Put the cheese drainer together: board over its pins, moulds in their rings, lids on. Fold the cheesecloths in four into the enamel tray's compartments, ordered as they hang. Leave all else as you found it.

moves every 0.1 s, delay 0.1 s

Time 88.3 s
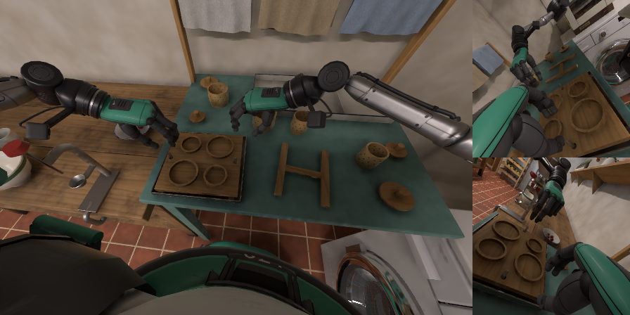C556 R506583329472596506408471525038t515520625i524572626m506573626r490540562l478540557e603552265 L451582318528596499404527493037t515479624i524427625m507427625r490460566l479461560e373528250 E514552

R523492512498515494500r500500502l501500501e511482496 L511493535500485506500
R524492512498514494500r500500502l501500501 L512494536500485506500
R525493512498514494500r500500502 L513495537500485506500
R524493512498514495500r500500502 L514495538500484505500
R524495511498514495500 L514496537499484505500
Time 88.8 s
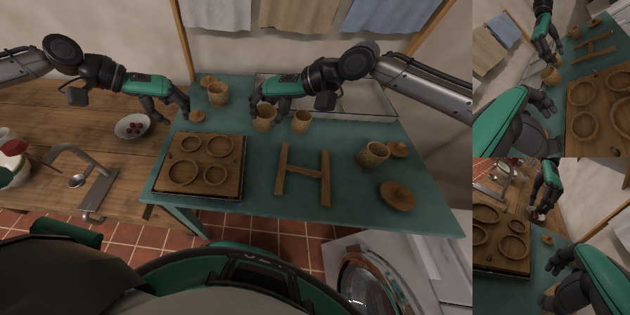C557 R518579334484598508415482549038t515520625i524572626m506573626r490540565l479540559e608543263 L457579337517598504407518468037t515479624i524427625m507427625r490460566l479461560e375530263 E514552

R524497510497514495500 L515497538499485504500
R523498511497514496500 L516499538499485504500
R523500511498513497500 L518501539499485503500
R523500511498513498500 L518502539499484503500
R523500510497513498500 L519502537499484503500
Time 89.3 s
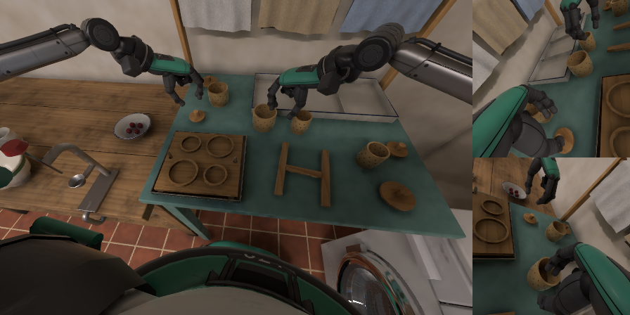C556 R530578340492599507428490569038t515520625i524572626m506573626r490540566l479540559e610540261 L464578356510599504417510445037t515479624i524427625m507427625r490460566l479461560e382533280 E514552

R522501511497513497500 L518500535498484503500e524500532
R522501510498513497500 L518500535498485503500e526498531
R522501510498513497500 L519499537499485503500
R522501510498512498500 L519502535499485503500
R521503510497511498500e500494500 L517503533499486503500
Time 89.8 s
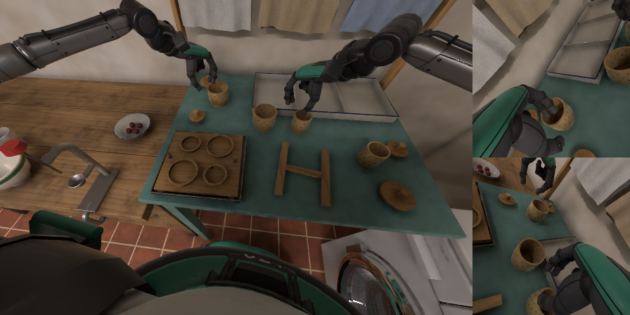C557 R542578345497600503446496584038t515520625i524572626m506573626r490540566l479540559e612538260 L474578374504600502435504425037t515479624i524427625m507427625r490460566l479461560e395533296 E514552

R517505508498510498500 L513506527499488503500
R512507506499508498500 L510509522499491503500
R507512503499505499500 L506514514499494502500
R505513502 L503514508500497501500
R503512501500501500500 L501512503
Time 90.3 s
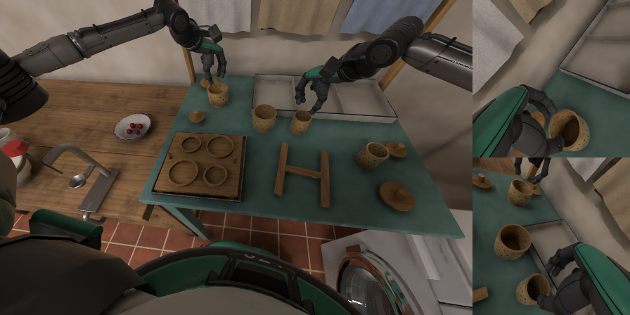C556 R550582349500600500459500591038t515520625i524572626m506573626r490540566l479540559e611537260 L480582387500600499449500414037t515479624i524427625m507427625r490460566l479461560e408534306 E514552

R501509500 L500509501501499500500
R500505499 L500506500
R500503500
hold
hold
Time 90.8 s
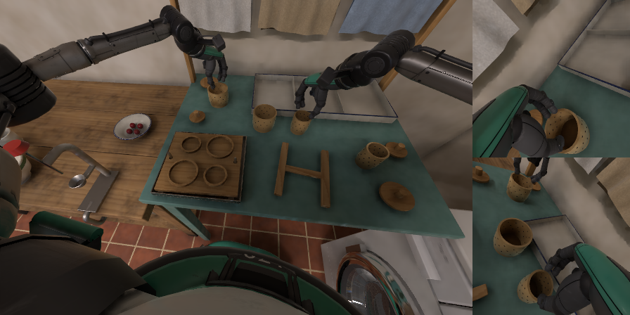C556 R551586349500600500460500592038t515520625i524572626m506573626r490540566l479540559e611539260 L481586388500600500451500413037t515479624i524427625m507427625r490460566l479461560e409536306 E514552

hold
Rt500498500i500503500m500502500 Lt500505500i500496500m500496500
R500500499t500493500i500509500m500508500 Lt500510500i500490500m500491500
Rt500487500i500514500m500513500 L500500500t500515500i500485500m500486500
Rt500483500i500517500m500517500 Lt500518500i500483500m500483500
Rt500486499i500513499m500513499 Lt500519500i500483500m499482500
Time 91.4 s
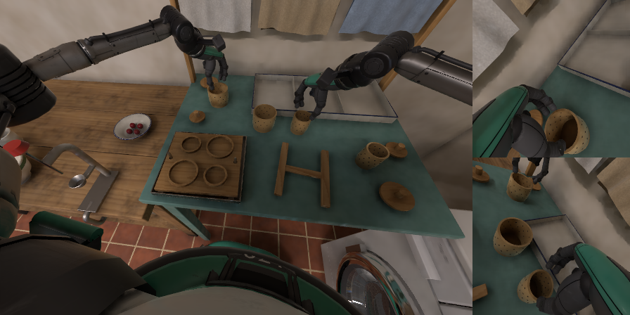C556 R551587349500600500460500592046t515517625i524578626m506578626r490540566l479540559e611539260 L481586388500600500451500413049t515485624i524421625m507421625r490460566l479461560e409536306 E514552

Lt500517500i500486500m499484500
Ri500503500
Rm500501500 Li500495500m500495500
hold
hold
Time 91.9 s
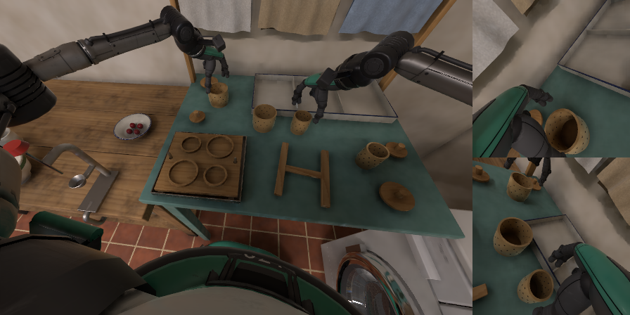C556 R551587349500600500460500592078t515501624i524594625m506593625r490540566l479540559e611539260 L481586388500600500451500413096t515509624i524398625m506397625r490460566l479461560e409536306 E514552

R500500500
R499501500 L500500500
R499502500 L499501500
R499502500 L499502500
R499503500 L499503500
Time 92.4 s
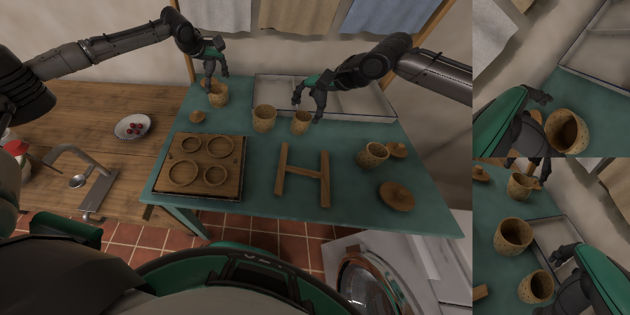C556 R550587349500600500460500592078t515500624i524594626m506593625r490540566l479540559e611539260 L481586388500600500451500413096t515510623i524398626m506397625r490460566l479461560e409536306 E514552

R499503499 L499503500
R500504499 L499504500
R500507499 L499507500
R500511499 L500511500
R500515499 L500515500
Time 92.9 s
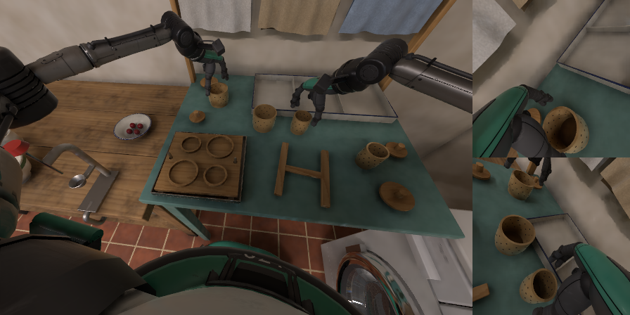C556 R550590349500600500460500592078t515500624i524594626m506593625r490540566l479540559e611540260 L480589388500600500451500413096t515510623i524398626m506397625r490460566l479461560e409537306 E514552

R500516500 L500515500
R500515500 L500514500
R500511500 L500512500
R501507500 L500508500
R501503500 L499503500
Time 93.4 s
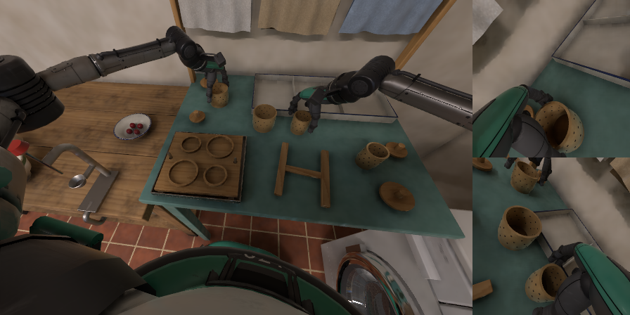C556 R550597349500600500460500592078t515500624i524594626m506593625r490540566l479540559e611543259 L480596388500600500451500413096t515510623i524398626m506397625r490460566l479461560e409540306 E514552

hold
R500500500
L500500499
hold
Rt500502500m500499500 Lt500497501m500501500
Rt500508500i500494500m500493500 Lt500490501i500504500m500506500
Rt500513500i500489500m500488500 Lt500485501i500509500m500512500
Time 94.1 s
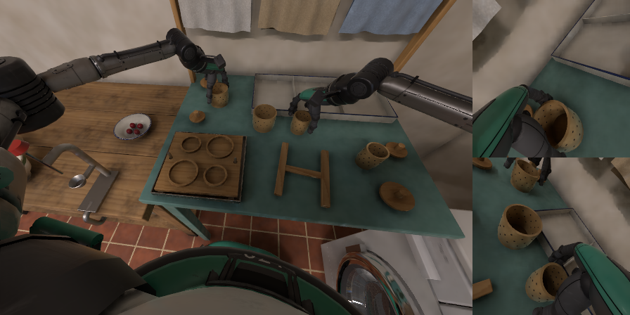C556 R550597349500600500460500592077t515501624i524594626m506593625r490540566l479540559e611544259 L480597388500600500451500413095t515508624i524399626m506397625r490460566l479461560e409540306 E514552

Rt500513500i500489500m500488500 Lm500512500
Rt500512500i500489500m500488500 Lt500490500m500512500
Rt500510500i500489500m500488500 Lt500503500i500506499m500512500
Rt500497500i500488500m500501500 Li500509500m500499500
Rt500503499i499500499m500499499r500500499 Li500510500m500498500
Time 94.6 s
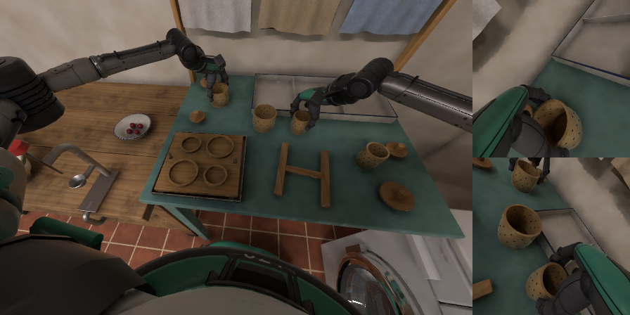C556 R550597349500600500460500592050t515514625i524579626m506578626r490540566l479540559e611544259 L480597388500600500451500413072t515498625i524411626m506413626r490460566l479461560e409540306 E514552

Rt501510499i499501499m500498499r500500497l500500498 Lt500496500i500497499m500500499
Rt501517498i499500499m500495499 Lt501488500i499497499m500506499r500500498l500500498
Rt501513499i499496500r500500497l501500497 Lt501483500i499500500m500509499r500500497l501500497
Rt501513499i499493500m500492499r500500497 Li499504500
Ri499492499m500491498r500500497l501501498 Lt500487500i500508500m500510499r500500497l501499497
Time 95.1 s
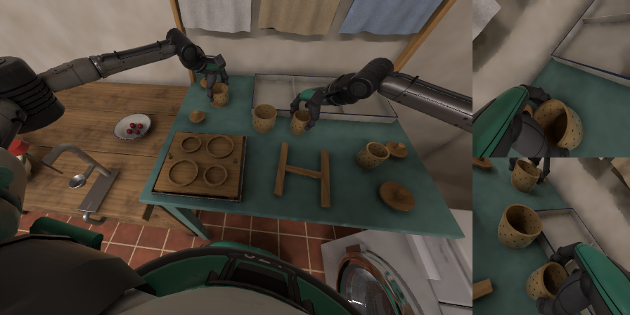C556 R550597349500600500460500592050t515515624i524580625m506579625r490540563l479540557e611544259 L480597388500600500451500413069t515496624i524411625m506412625r490460564l479461557e409540306 E514552

Rr500500497l500500498 Li500507500r500500497
Rt500513498r500500497l500500498 Ll500500498
Lt500486500r500500497l500500498
Rt500514498i500495500m500493499r500501497l500501498
Lr500499497l500499498
hold
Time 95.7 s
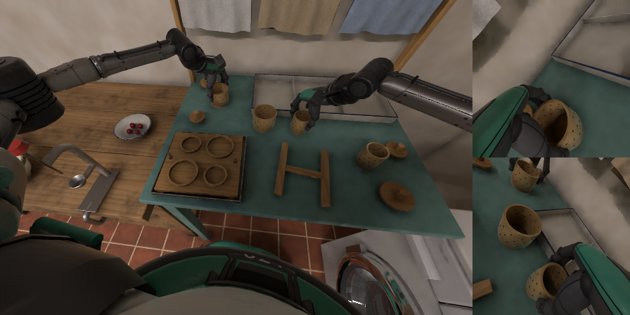C556 R550597349500600500460500592049t515515624i524579625m506579625r491541558l479540553e611544259 L480597388500600500451500413069t515496625i524412625m506413625r490460559l479460554e409540306 E514552

Ri499494499r499501499l500501498
Lr499499498l500499498
R500499500
R500497500r500501499
R499493500
R499488499 Lt499486500r500498499
R499483499
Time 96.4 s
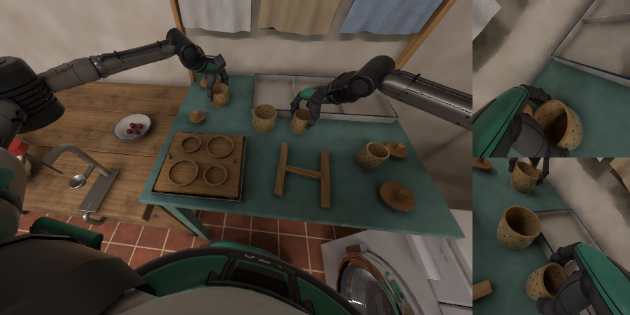C556 R550596349500600500460500592049t515515624i524579625m506579625r490542556l478542551e611543259 L480597388500600500451500413069t515496625i524412625m506413625r490458556l478459551e409540306 E514552

R499478498e502489502
R497473497e501486502 Le500497501
R494471497
R489472497500499500500 L500499500
R483479495
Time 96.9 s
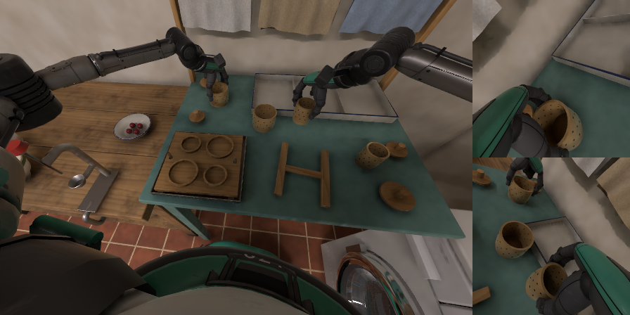C556 R548584348500600500460500592049t515515624i524579625m506579625r490542556l478542551e611538260 L480597388500600500451500413069t514496624i524412625m506413625r490457555l478459551e409539306 E514552

R474485493500498500500
R467491492500497500500
R462496492500496500500
R459499491500495500500
R457500490500495500500e484498518
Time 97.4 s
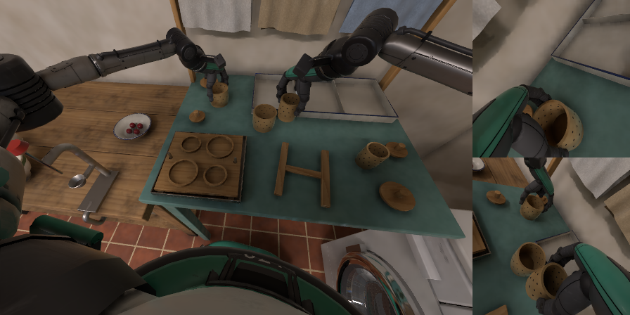C556 R534578345500600500456500590049t515515624i524579625m506579625r490542556l478542551e607537265 L480597388500600500451500413069t514496624i524412625m506413625r490457555l478459551e409539306 E514552

R457501489500496500500e482497518
R457500489500496500500
R458499489500496500500
R457500488500496500500 Lt501486500
R456499489500496500500
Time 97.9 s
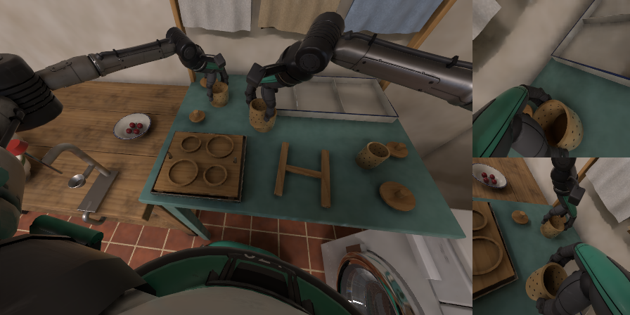C557 R512579339501600500449501586049t515515624i524579625m506579625r490542556l478542551e598536274 L480597388500600500451500413069t514496624i524412625m506413625r490457555l478459551e409539306 E514552

R456499489500495501500
R456498489500495501500e473497516
R457498490500496500500
R458498491500496500500
R458499490500496500500
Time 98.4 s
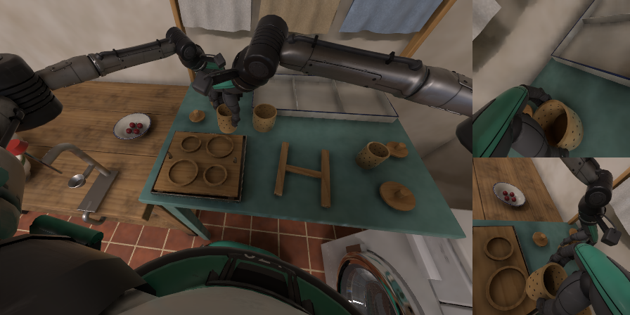C557 R490578334501600500443501582049t515515624i524579625m506579625r490542556l478542551e585535282 L480596388500600500451500413069t515496624i524412625m506413625r490457555l478459551e409539306 E514552

R458499490500496501500
R459499490501496501500
R462501491501496500500
R467503492500496500500e473498506
R474506494
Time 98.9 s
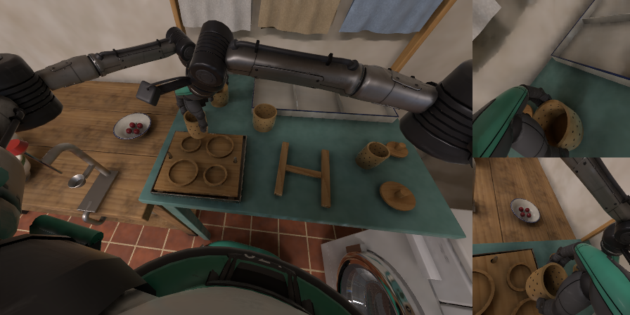C557 R470579330501600500437501578049t515515624i524579625m506579625r490542556l478542551e569536288 L480596388500600500451500413069t515496624i524412625m506413625r490457555l478459551e409539306 E514552

R483509496
R491512497501499500500
R496513499
R498512499
R499509499500500501500
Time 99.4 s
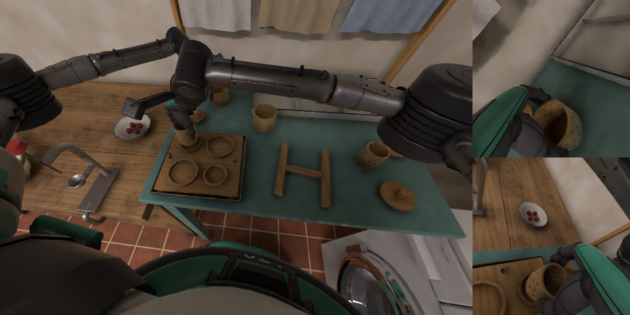C557 R463584328501600500435501576049t515515624i524579625m506579625r490542556l478542551e562537289 L480596388500600500451500413069t515496624i524412625m506413625r490457555l478459551e409539306 E514552

R500506499
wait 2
R500499500
hold
Ri500495500m499492498r500501500
hold
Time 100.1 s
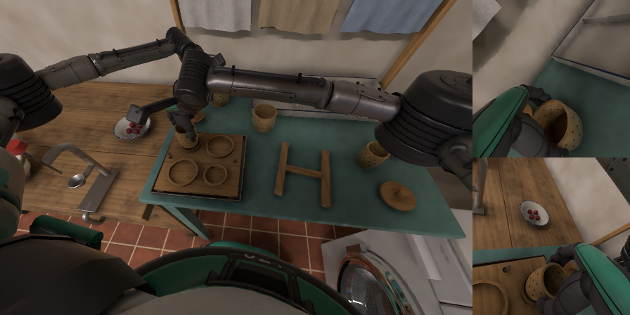C557 R463586328500600500435500576049t515515624i524579625m506579625r490542556l478542551e562539288 L480596388500600500451500413069t515496624i524412625m506413625r490457555l478459551e409539306 E514552

hold
R500500500
Lt502486500
R501500500
R501500499
R501501499
R501503499
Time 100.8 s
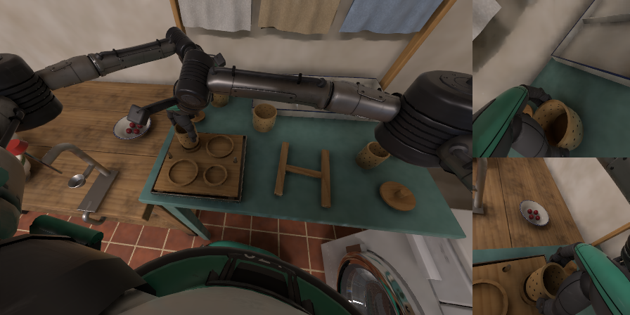C557 R463587328500600500435500576049t515515624i524579626m506579625r490543556l478542551e562539288 L480596388500600500451500413069t516496625i524412625m506413625r490457555l478459551e409539306 E514552

R500503499
R500504499
R500504499
R501504500
R501503500
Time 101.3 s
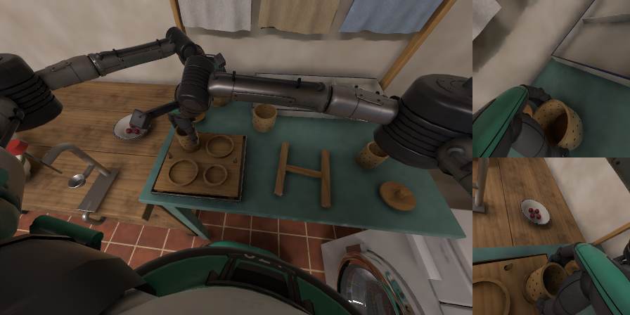C557 R463589328500600500435500576049t515515624i524579626m506579625r490543556l478542551e562540288 L480596388500600500451500413069t516496625i524412625m506413625r490457555l478459551e409539306 E514552

R501504500 Lt500486500
R500504500
hold
hold
R500500499t499512498
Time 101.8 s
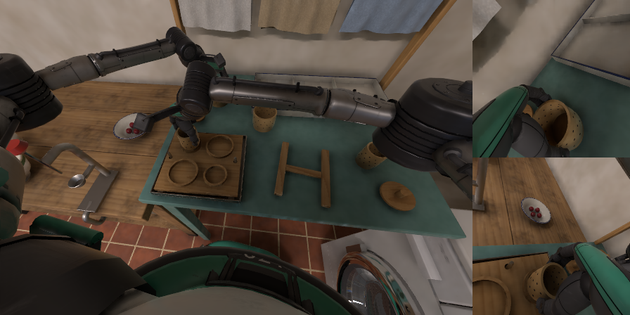C557 R463590328500600500435500576049t515515624i524579626m506578625r490543556l478542551e562541288 L480596388500600500451500413069t516496625i524412625m506413625r490457555l478459551e409539306 E514552

Rt500505500i500498500m500497500
Rt500499500i500501500m500501500
hold
Rt500499500i500502500m500502500
Rt500498500i500502500m500502500 Lt499486500
Rt500496500i500504500m500504500
Rt500491500i500509500m500509500r500498503l500499504
Rt500487500i500513500m500513500r500499503l500499503
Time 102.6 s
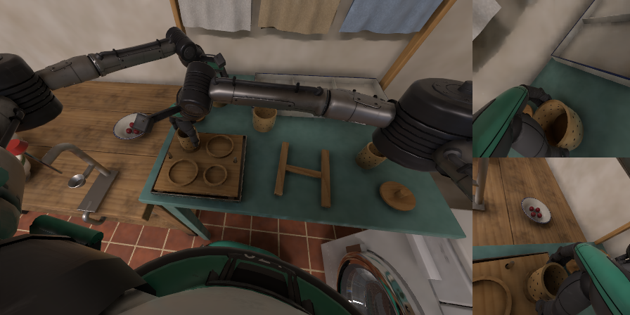C557 R463591328500600500435500576057t515511624i524583626m506583625r490543556l478542551e562541288 L480596388500600500451500413069t515496625i524412625m506413625r490457555l478459551e409539306 E514552

Rt500484500i500516500m501517500r500498507l501498506
Rt501486499i500514499m501514500r500500504l500500503
Rr500500504l500500503
Rr500500502l500500502
Rt500498500r500500502
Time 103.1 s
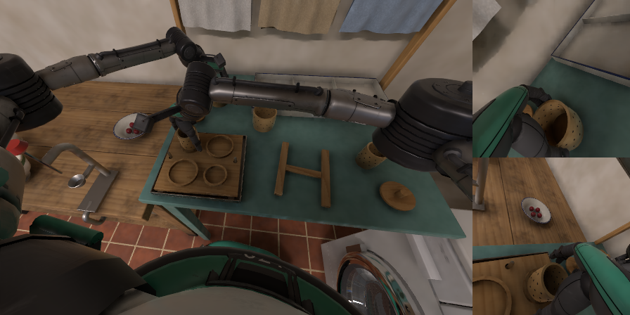C557 R463591328500600500435500576096t515491624i524603625m507603626r490541563l478540557e562541288 L480596388500600500451500413069t515496625i524412625m506413625r490457555l478459551e409539306 E514552

Rr500500502
Rr500500502l500500501
Rr500499501
Rr500499501
Rl501499501
R500497500
R500493500 L500498500
R500487500 L500497500
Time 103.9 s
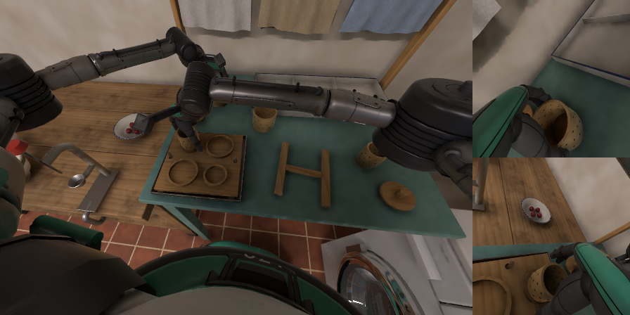C557 R463590328500600500435500576096t515490624i524603625m507603626r490540566l479539559e562541288 L480596388500600500451500413069t515496625i524412625m506413625r490457555l478459551e409539306 E514552

R501481500 L500495499
R504477502e503486501 L500493499
R508477503500499499500 L500492498
R516481507500498500500 L501491497
R524487510500497500500 L501490497500501500500
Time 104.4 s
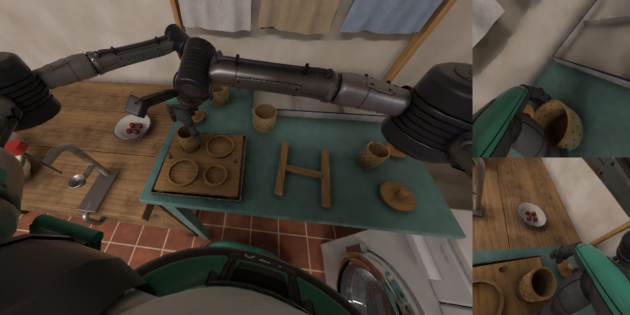C556 R465582329500600500435500576096t515490624i524603625m507603626r490540566l479539560e563536288 L480595388500600500451500413069t515496624i524412625m506413625r490457555l478459551e409538306 E514552

R532494514500496500500 L501488497
R536498517500496500500 L500487496500501500500
R540501518499496500500 L499487495499501501500
R542500519500495500500 L499487495
R543500520500495500500 L500487495500501500500
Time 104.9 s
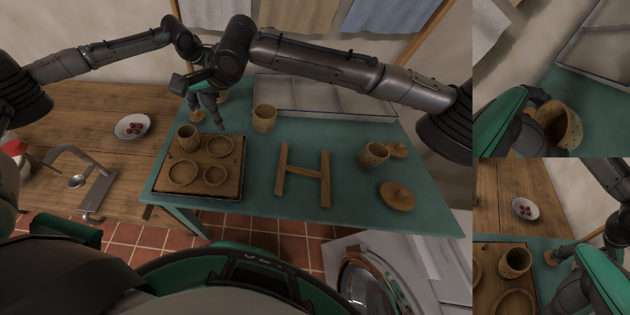C556 R480578336500600500430500571096t515490624i524603625m507603626r490540566l479539560e575537286 L480589386500600500450500414069t515496624i524412625m506413625r490457555l478459551e407537305 E514552

R543502520500495500500 L500488495
R542502520500495500500e521501490 L500487495500502500500
R542500520500495500500 L499488496
R541499519500496500500 L499488495
R540501518500496499500 L499490494500501500500
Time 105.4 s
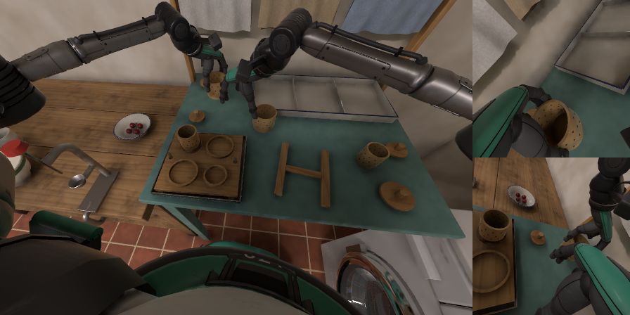C556 R502579346500600500424500565096t515490624i524603625m507603626r490540566l479539560e587538280 L480583384500600500448500415069t515496624i524412625m506413625r490457555l478459551e406535305 E514552

R536501517500496499500 L500489491500502500500
R531502514500496500500 L500490486500503500500
R523503510 L502492477499504500500
R515503506500499500500 L503495469499506500500
R507503502 L504497462500507500500
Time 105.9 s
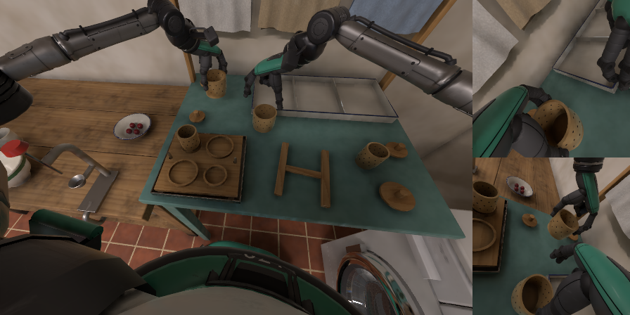C556 R519580354500600500420500560096t515490624i524603625m507603626r490540566l479539560e592540277 L480579378499600500445499417069t514496624i524412625m506413625r490457555l478459551e402534302 E514552

R503504501 L504499457500508500500e482496485
R500505500 L505499455499508500500
R499505499 L505499454499508500500
R500504499 L505499454499508500500
R500504500 L505499454499509500500
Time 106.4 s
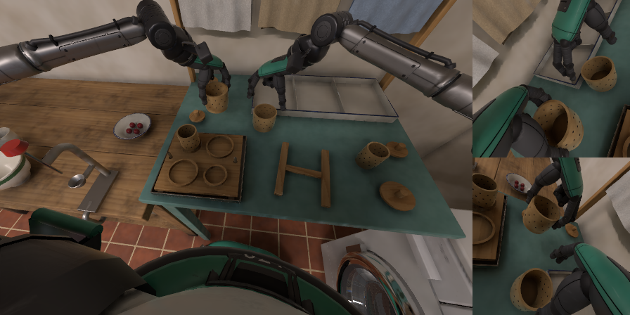C557 R521582355500600500420500560096t515490624i524603625m507603626r490540566l479539560e592541277 L482578357499600500434500425069t514496624i524412625m506413625r490457555l478459551e393532295 E514552

R500505500 L505498453499509500500
R499505500 L505499453499508500500
R500506500500499500500 L505500457499507500500t501486500
R500507500 L504502463499506500500
R500509500 L503504473499505500500
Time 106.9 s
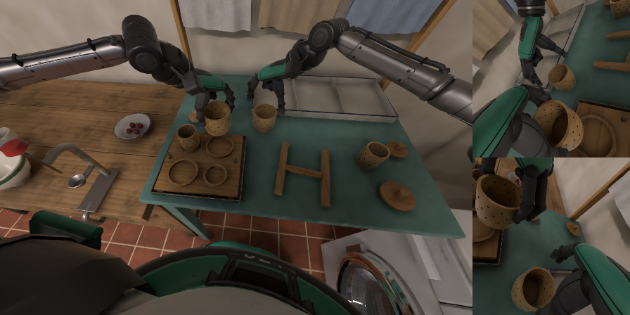C556 R521585355501600500420500559096t515490624i524603625m507603626r490540566l479539560e592543277 L485578334499600500424500435069t514496624i524412625m506413625r490457555l478459551e387532287 E514552

R499511500e500501500 L502507483500504500500
R499514500 L501508491
R500515499 L500509496
R500516499 L500509499
R501515500 L500509500
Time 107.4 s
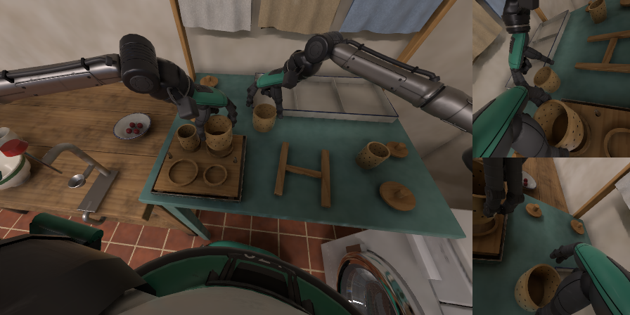C557 R520591355500600500419501559096t515490624i524603625m507603626r490540566l479539560e592544277 L485582326499600500421500439069t515496625i524412625m506413625r490457555l478459551e385533285 E514552

R500512500 L500507500
R500509500 L500505500
R500505499 L500503500
L500501499
hold
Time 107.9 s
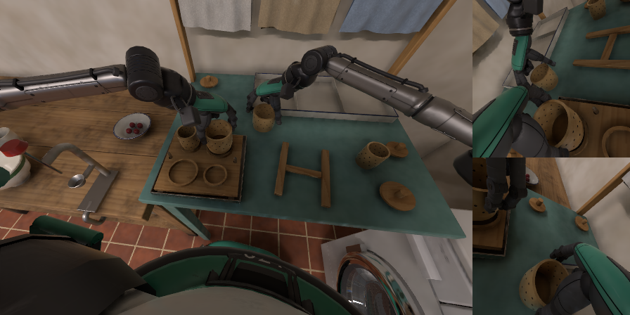C557 R520597355500600500419500559096t515490624i524603625m507603626r490540566l479539560e592547276 L485585326499600500421499439069t515496625i524412625m506413625r490457555l478459551e385534285 E514552

hold
hold
L500500500
hold
L499500500
L499500501
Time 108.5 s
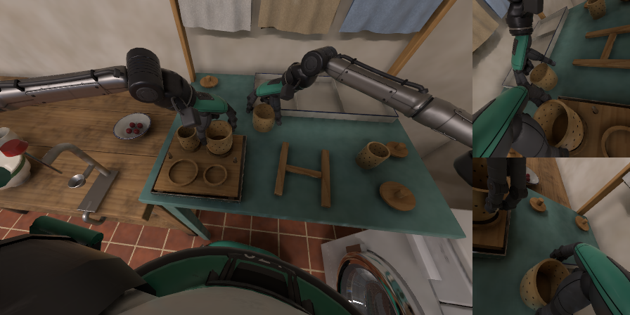C557 R520597355500600500419500559096t515490624i524603625m507603626r490540566l479539560e592547276 L485586326499600500421499439069t515496625i524412625m506413625r490457555l478459551e385534285 E514552

L499501501
L500502500
L500504499
L500504499
L500504500
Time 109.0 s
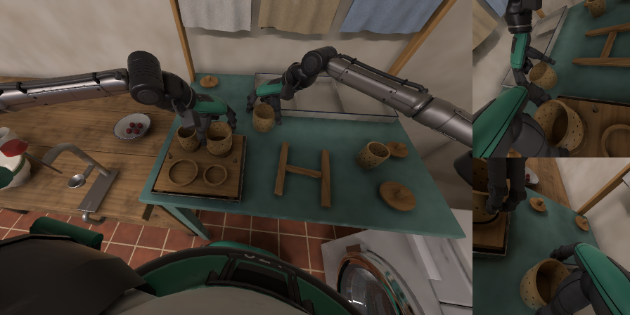C557 R520597355500600500419500559096t515490624i524603625m507603626r490540566l479539560e592547276 L485587326499600500421499439069t515496625i524412625m506413625r490457555l478459551e385534284 E514552

L500504500
L500505499
L500499500
L500498499t504486500i498506500m501509499
hold
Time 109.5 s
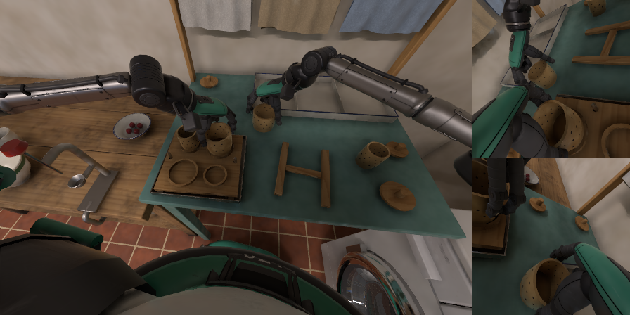C557 R520597355500600500419500559096t515490624i524603625m507603626r490540566l479539560e592547276 L485588326499600500421499439068t514496624i524412625m506413625r490457555l478459551e385535284 E514552

hold
hold
Lt500486500
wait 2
L500500499
L500501499
Lt499486500i500505500
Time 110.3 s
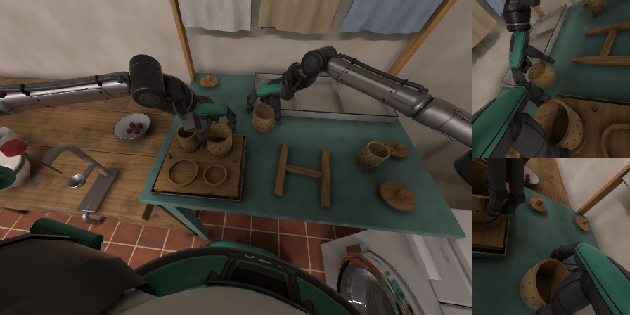C557 R520597355500600500419500559096t515490624i524603625m507603626r490540566l479539560e592547276 L485588326499600500421499439069t516496625i523412625m506413625r490457555l478459551e385535284 E514552

L500501499
L500501499
L500501499
hold
hold
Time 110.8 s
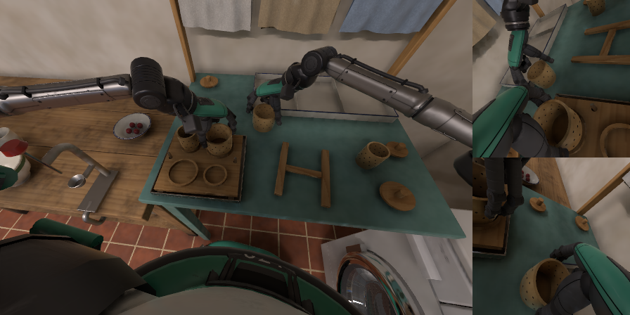C557 R520597355500600500419500559096t515490624i524603625m507603626r490540566l479539560e592547276 L485589326499600500421499439068t515496624i524412625m506413625r490457555l478459551e385535284 E514552

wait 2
Rt500505501i499494501m500497500 L500500500t500491500i499504500m500506499
Rt500511501i499489501m500491500 Lt500498500i500501500m500501500
Rt500513500i500487500m500489499 Lt500501500i500499500m500499500
Rt500510500i500489500m500488500 Lt500501500i500498500m500499500
Rt500494500i500490500m500488500 Lt500502500i500498500m500498500
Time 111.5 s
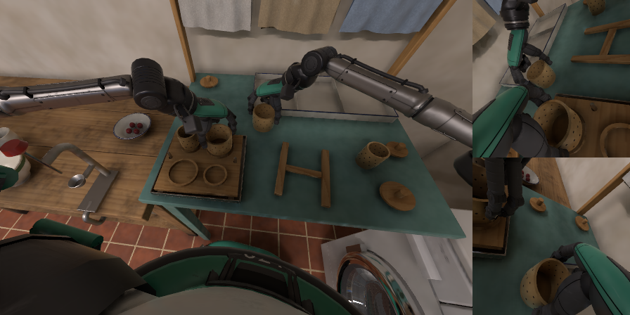C557 R520597355500600500419500559076t515501625i524591626m507593625r490540566l479539560e592547276 L485590326499600500421499439071t514498624i524411625m506412625r490457555l478459551e385535284 E514552

Rt500497500i499500500m500496500 Lt500502500i500497500m500498500
Rt500509500i500499500m500501500r500500499l500500499 Lt500506500i500492500m500491500r500501502l500501501
Rt501520500i500499500m500501500r500500497l500500498 Lt501511499i500488500m500487500r500504504l501502505
Rt500518500i500495500m500497500l501500497 Lt501508500r500501505l500501504
Rt500511500i499492500m500493499r500500497 Lr500501503l500501503
